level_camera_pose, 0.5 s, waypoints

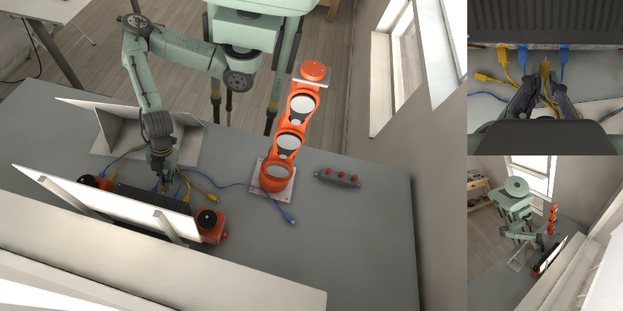R -207 788 366, -7 97 -23, -96 0 27, 15. Base. Camera 860, 2 86 51, 100 -3 0
R448697342493597477404500527015 B500500500

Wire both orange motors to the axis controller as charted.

R448700341493597476404500527000
